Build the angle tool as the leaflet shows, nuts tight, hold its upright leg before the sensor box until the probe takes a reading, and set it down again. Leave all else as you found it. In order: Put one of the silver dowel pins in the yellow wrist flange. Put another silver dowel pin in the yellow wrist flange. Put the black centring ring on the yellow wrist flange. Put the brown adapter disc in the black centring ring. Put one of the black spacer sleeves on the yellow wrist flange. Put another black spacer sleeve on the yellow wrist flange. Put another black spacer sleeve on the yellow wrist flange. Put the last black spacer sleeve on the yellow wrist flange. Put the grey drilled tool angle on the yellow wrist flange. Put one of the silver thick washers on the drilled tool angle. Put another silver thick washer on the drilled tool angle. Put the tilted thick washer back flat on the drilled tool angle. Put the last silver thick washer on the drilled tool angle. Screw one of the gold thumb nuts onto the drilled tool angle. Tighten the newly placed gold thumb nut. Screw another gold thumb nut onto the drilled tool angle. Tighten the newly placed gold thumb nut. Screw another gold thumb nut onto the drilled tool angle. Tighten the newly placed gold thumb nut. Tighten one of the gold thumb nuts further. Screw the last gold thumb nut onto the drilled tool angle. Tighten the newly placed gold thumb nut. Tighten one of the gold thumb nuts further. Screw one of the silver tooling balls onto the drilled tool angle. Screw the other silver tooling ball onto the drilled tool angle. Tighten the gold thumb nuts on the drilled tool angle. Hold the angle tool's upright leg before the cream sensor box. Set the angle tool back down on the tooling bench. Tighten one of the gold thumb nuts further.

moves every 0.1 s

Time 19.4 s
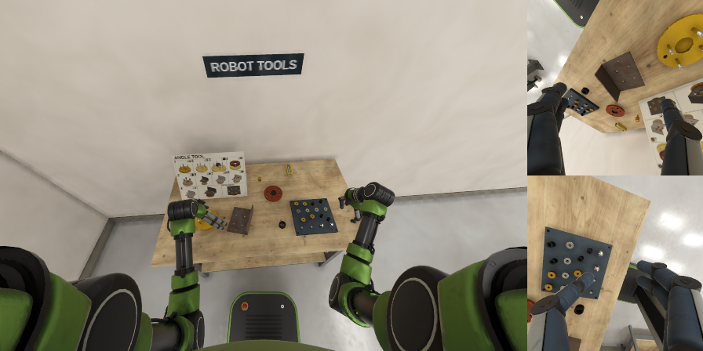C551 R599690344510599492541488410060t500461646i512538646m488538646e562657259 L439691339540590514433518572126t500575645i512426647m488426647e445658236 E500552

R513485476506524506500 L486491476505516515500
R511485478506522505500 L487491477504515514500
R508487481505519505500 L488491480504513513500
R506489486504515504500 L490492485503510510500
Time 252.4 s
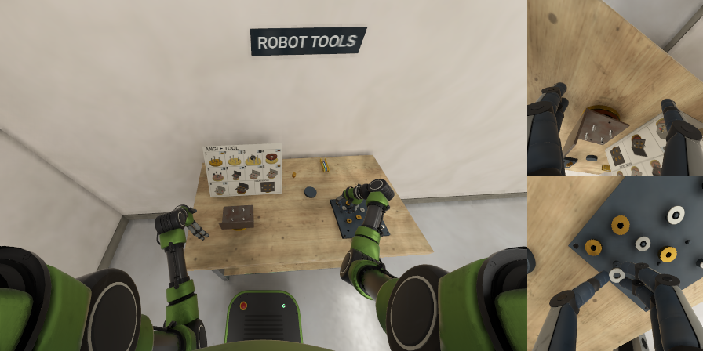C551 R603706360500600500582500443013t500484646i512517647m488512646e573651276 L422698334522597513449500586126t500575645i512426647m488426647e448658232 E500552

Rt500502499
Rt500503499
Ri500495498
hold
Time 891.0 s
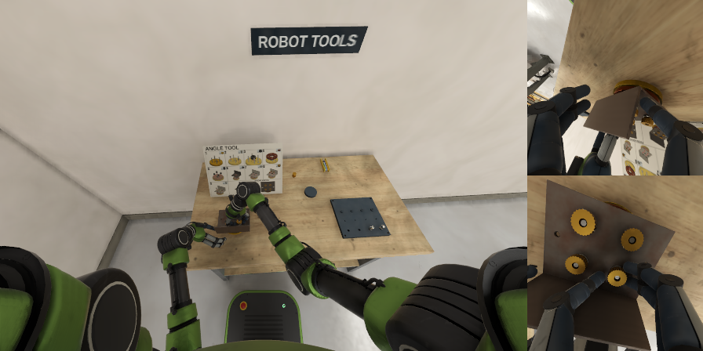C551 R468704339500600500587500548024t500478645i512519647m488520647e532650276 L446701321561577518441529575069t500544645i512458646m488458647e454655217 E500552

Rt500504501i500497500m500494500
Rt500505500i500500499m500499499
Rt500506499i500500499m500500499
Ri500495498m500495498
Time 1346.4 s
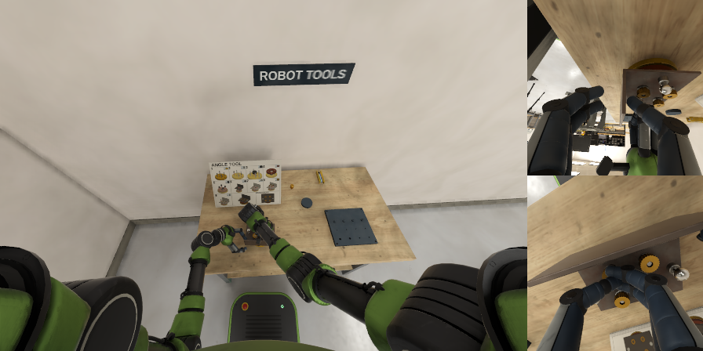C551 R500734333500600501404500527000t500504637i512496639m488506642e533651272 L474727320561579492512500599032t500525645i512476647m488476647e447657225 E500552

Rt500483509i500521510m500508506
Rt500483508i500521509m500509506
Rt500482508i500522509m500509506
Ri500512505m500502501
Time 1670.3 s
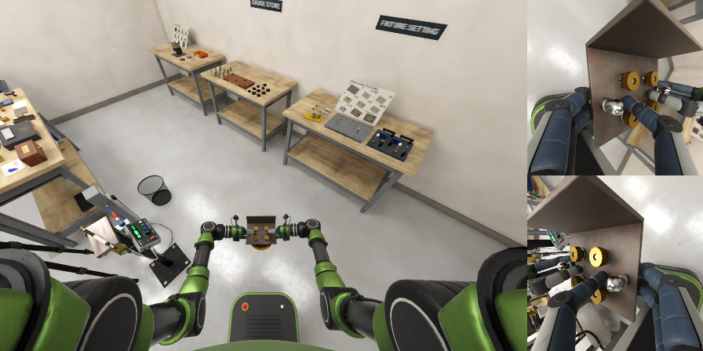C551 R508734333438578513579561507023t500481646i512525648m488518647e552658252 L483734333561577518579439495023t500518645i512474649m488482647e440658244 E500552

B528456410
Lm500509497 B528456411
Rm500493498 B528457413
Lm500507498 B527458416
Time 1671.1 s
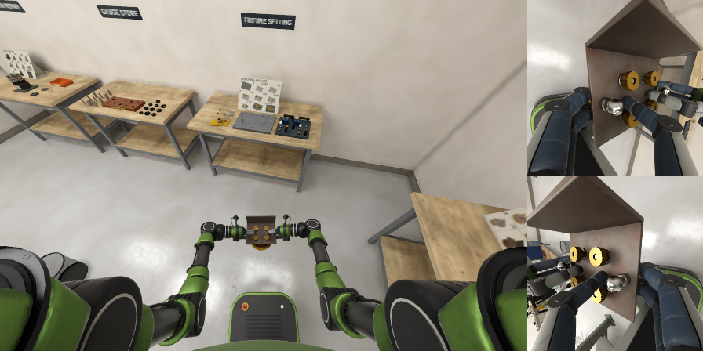C551 R508734333438578513579561507023t500482646i512525648m488518647e554658252 L483734333561578518579439495023t500517645i512473649m488481647e443658248 E500552

B521468436
Lm500503500 B519471441
B518474447
Rm500491498 Lm500504499 B515478453
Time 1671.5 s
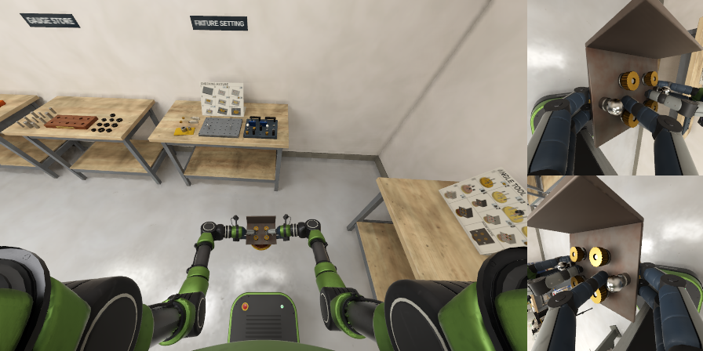C551 R507734334438578513579561507023t500482646i512525648m488518647e552658252 L482734333560578518579439495023t500517645i512473649m488481647e441658246 E500552

Lm500505499 B514481460
B511484467
Rm500491497 B509487474
Lm500506499 B506491481
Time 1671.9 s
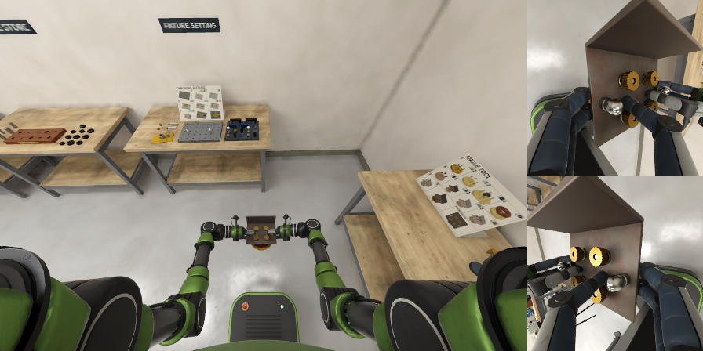C551 R508734334438578513579561507023t500482646i512525648m488518647e553658252 L482734333560578518579439495023t500517645i512473649m488481647e442658247 E500552

B504495488
Rm500496499
Rm500498500 Lm500507498 B501500498
Rm500499500
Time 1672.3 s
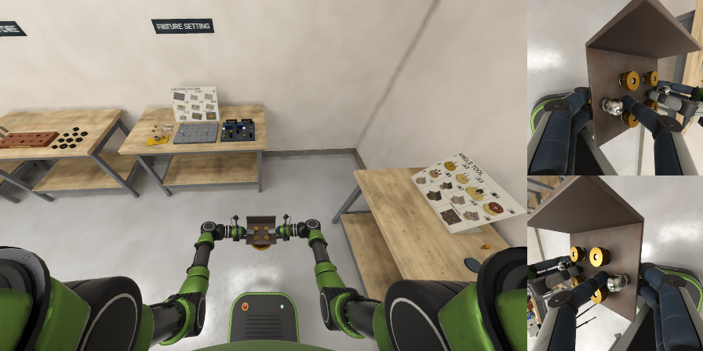C551 R508734334438578513579561507023t500482645i512526648m488519647e554658252 L482734333560578518579439495023t500517645i512473649m488481647e442658248 E500552

Rm500498500 B502501497
R500497499 Lm500504499 B503502496
Lm500502500 B504502494
Rm500496499 B504502493
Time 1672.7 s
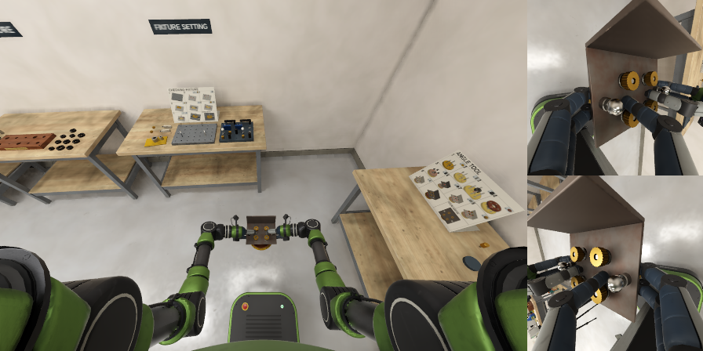C551 R508734334438578513579561507023t500483645i512526648m488519647e554658253 L483734334561578518579439495023t500517645i512473649m488481647e443658248 E500552

B504503492
B505503491
Rm500495499 Lm500503499 B505504490
Lm500504499 B506504488
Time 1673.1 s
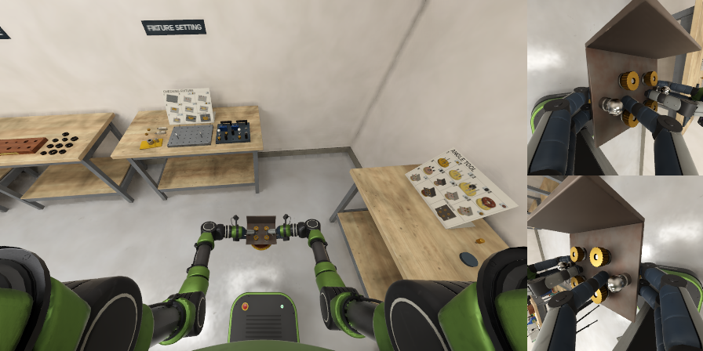C551 R508734334438578513579561507023t500483645i512526648m488519647e554658253 L483734334561578518579439495024t500517645i512473649m488481647e443658248 E500552

B506505487
Rm500494499 Lm500505499 B507504486
B508505486
Rm500493499 Lm500506499 B509505485
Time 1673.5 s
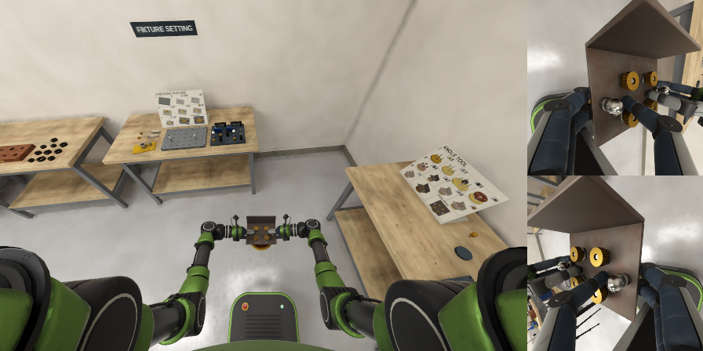C551 R508734334438578513579561507023t500483645i512526648m488519647e554658253 L483734334561578518579439495024t500517645i512473649m488481647e443658248 E500552

Lm500506498 B509506485
Lm500507498 B508506484
Rm500492498 Lm500506499 B509506483
Lm500503499 B509506482
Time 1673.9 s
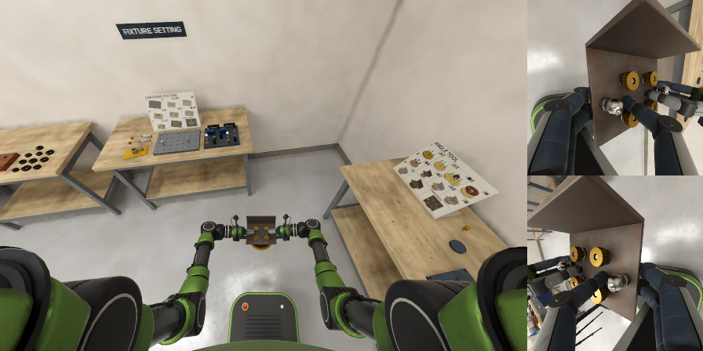C551 R508734334438578513579561507023t500482645i512526648m488519647e555658253 L483734334561577518579439495024t500517645i512473649m488481647e443658248 E500552

Lm500502500 B510506482
B509506482
Rm500491498 B510506482
Lm500503499 B510506482
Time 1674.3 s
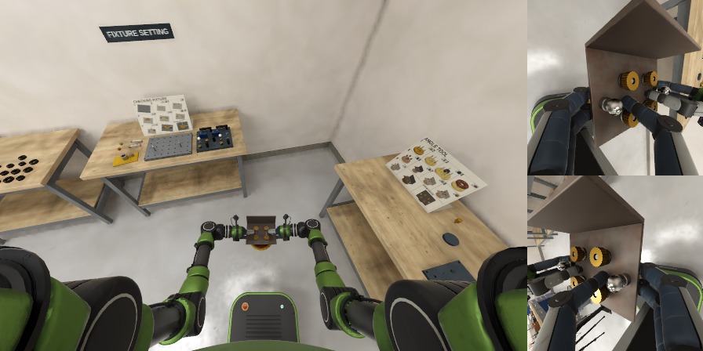C551 R508734334438578513579561507023t500482645i512526648m488519647e554658253 L483734334561578518579439495024t500517645i512472649m488480647e443658248 E500552

Lm500504499 B510507482
B509507482
Rm500490498 Lm500505499 B509506482
Lm500506499 B510506482
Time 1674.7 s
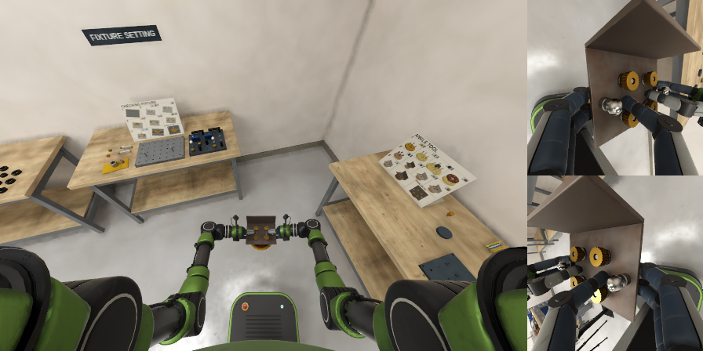C551 R508734334439578513579561507023t500482645i512526648m488518647e555658253 L483734334561577518579439495024t500517645i512472649m488480647e443658248 E500552

Rm500490497 B510506483
B509506483
Rm500490497 Lm500507498 B508505484
Rm500496499 B508505485
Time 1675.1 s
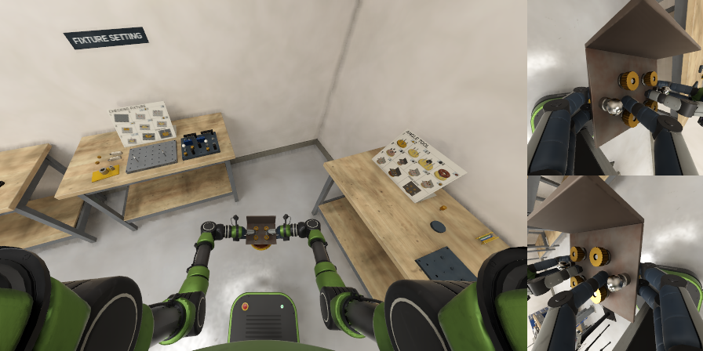C551 R508734334438578513579561507023t500482645i512526648m488518647e554658253 L483734333561578518579439495024t500517645i512472649m488480647e443658248 E500552

Rm500498499 Lm500508498 B508505486
Ri500492498 Lm500504499 B507505486
Rm500497499 Li500509497m500503499 B507505486
Ri500491498 Lm500502499 B507505488
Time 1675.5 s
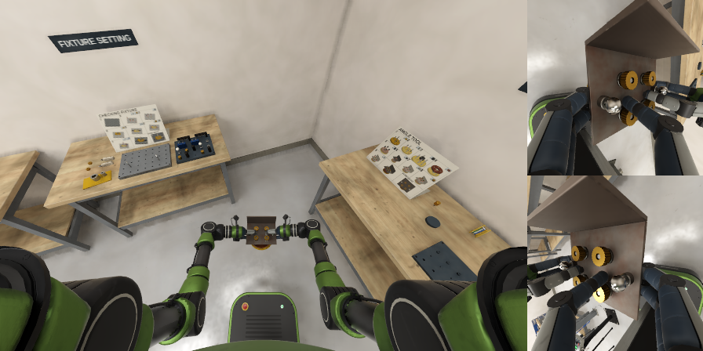C551 R507735334438577513578562507024t500482645i512525649m488521647e554658253 L483734334561577518579439495023t500518645i512475649m488481647e443658249 E500552

B506504489
Lm500503500 B505503490
B505503491
Lm500503500 B504503492
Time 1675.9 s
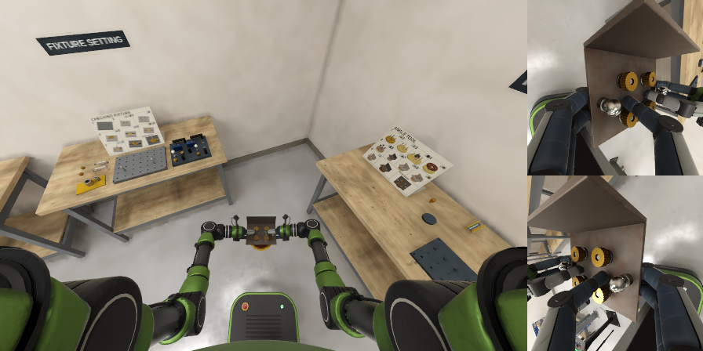C551 R507734334438577512578562508023t500482645i512524649m488520647e554658253 L483734334561577518579439495023t500518645i512476648m488480647e443658248 E500552

B503503493
Li500508498 B503502495
B503501496
hold
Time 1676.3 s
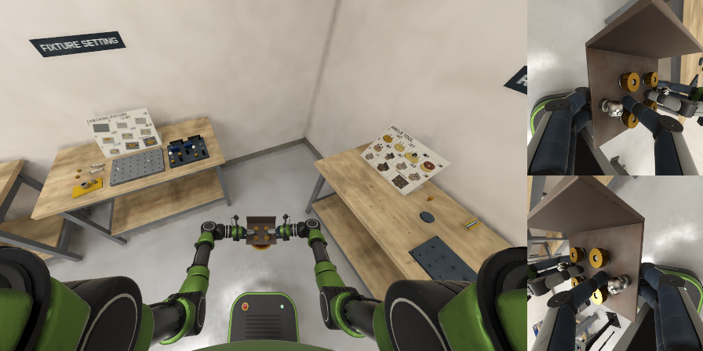C551 R508734334438578513579561508024t500481646i512525649m488519646e555658253 L483734334561577518579439495023t500518645i512475649m488481647e443658249 E500552

Ri500491498 Li500509498
Rm500497500 B501501497
Ri500491498 Lm500503500 B505504491
Li500509498 B510507482
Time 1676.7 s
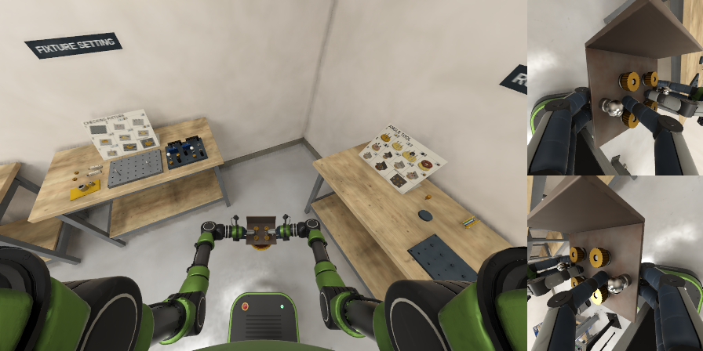C551 R507734334438577513578562508024t500481646i512526649m488519646e554658254 L483733334561577518579439495023t500518645i512474649m488481647e442658249 E500552

Rm500496500 B515510473
B520512463
Lm500504500 B525515455
Rm500495500 B529518447
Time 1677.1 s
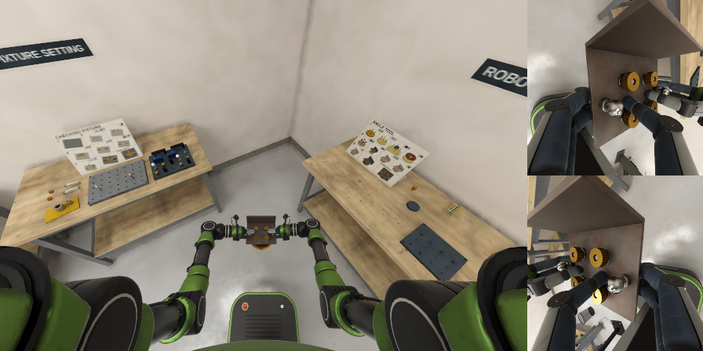C551 R508734335438578512579561508024t500481646i512526649m488519647e555658254 L483734334561577518579439495023t500518645i512474649m488482647e443658248 E500552

B533520439
Lm500504499 B537522432
Rm500495500 B540523427
Rm500494500 Lm500505499 B543525423
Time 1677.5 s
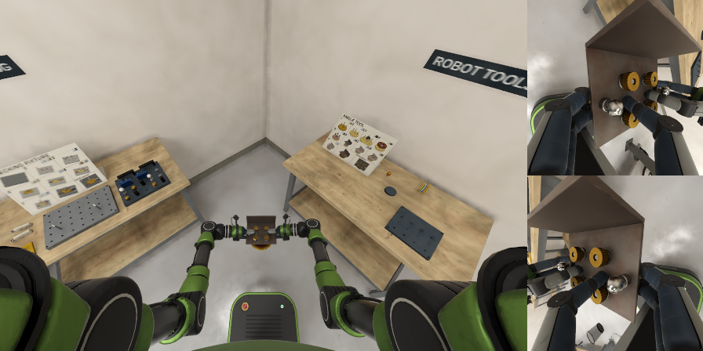C551 R508734335438578513579561507024t500481646i512526649m488518647e555658254 L483734334561577518579439495023t500518645i512474649m488482647e444658246 E500552

Li500509498 B545526418
B547527415
B548527413
Lm500506499 B549528413
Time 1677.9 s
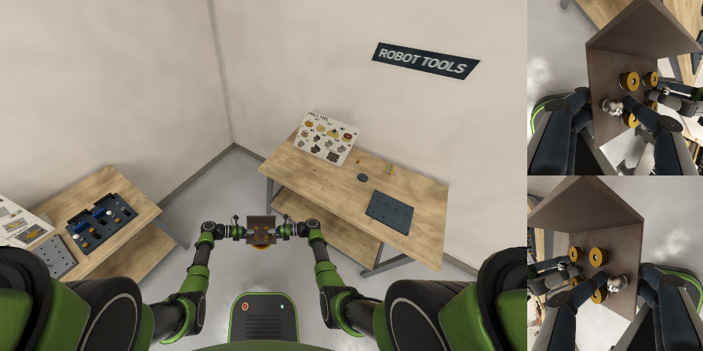C551 R508734334438578513579561507024t500481646i512525649m488518647e556658253 L483734334561577518579439495023t500518645i512474649m488482647e444658245 E500552

Rm500494499 B549528413
B548527414
B546526416
B544525420
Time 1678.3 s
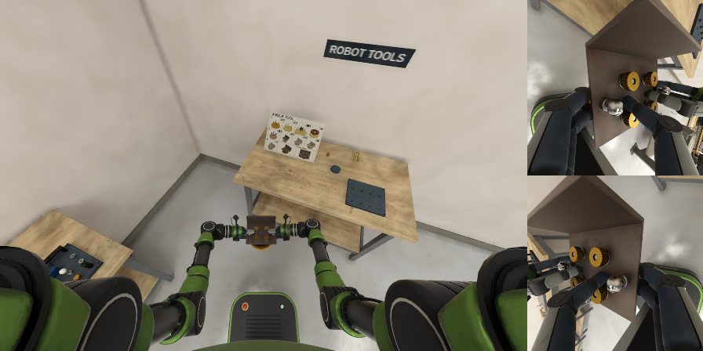C551 R508734334438578513579561507024t500481646i512525649m488518647e556658252 L483734334561577518579439495023t500518645i512474649m488482647e444658245 E500552

Rm500493499 Lm500507499 B542524424
B539523429
B535521435
B532519443
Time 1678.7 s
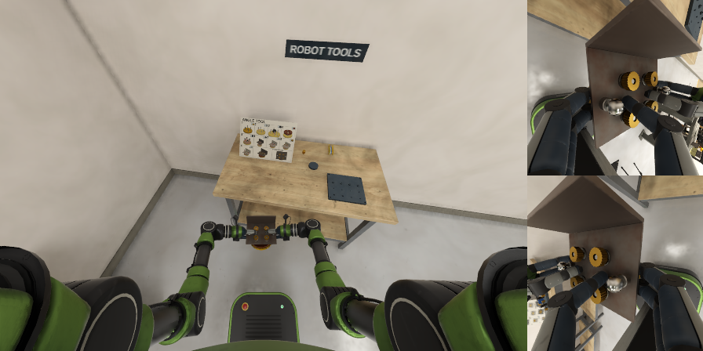C551 R508734334438578513579561507024t500481646i512525649m488518647e555658252 L483734333561577518579439495023t500518645i512474649m488482647e443658248 E500552

Rm500493498 B528517450
Lm500507498 B523514458
B517511467
Rm500492498 Lm500508498 B512508477
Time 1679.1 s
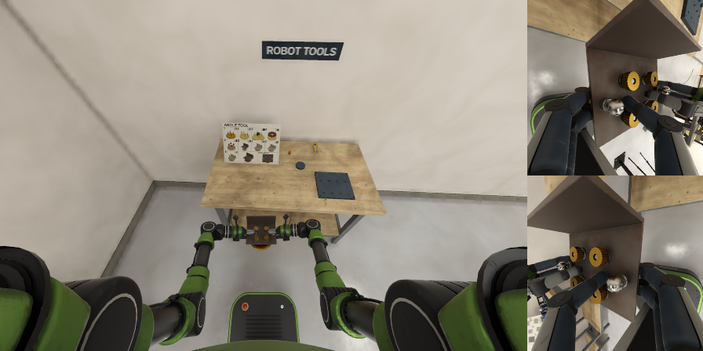C551 R508734333438578513579561507023t500481646i512526649m488518647e555658252 L483734333561577518579439495023t500518645i512474649m488482647e444658246 E500552

B507505486
hold
hold
hold
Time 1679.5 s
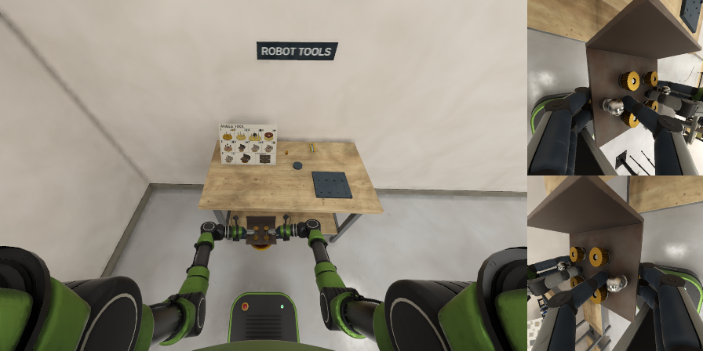C551 R508734334438578513579561507023t500481646i512526649m488518647e554658253 L483734333561577518579439495023t500518645i512474649m488482647e443658248 E500552

hold
hold
R500499499500500500500m500491498 L500499499500500500500
hold
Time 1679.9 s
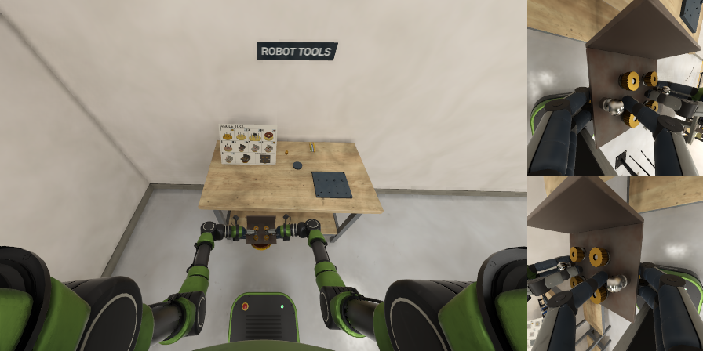C551 R508735334438577513578562507023t500481646i512526649m488518647e554658253 L483734334561577518579439495023t500518645i512474649m488482647e443658249 E500552

Rm500491497 Lm500508497 B502500500
B503500500
Rm500493498 Lm500503499 B505500500
Rm500499500 L499497499m500500501 B505500500
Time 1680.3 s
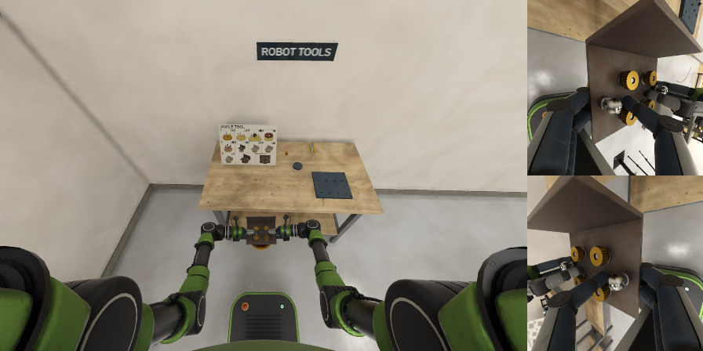C551 R508735334437577513578563506021t500482645i512523649m488517647e554658254 L483734334562576518578438496023t500518645i512476649m488482647e443658249 E500552

Rm500499500 Li500507498m500501500 B507500500
B508500500
Ri500492497m500497499 Li500509497 B510500500
Rm500497499 B510500500
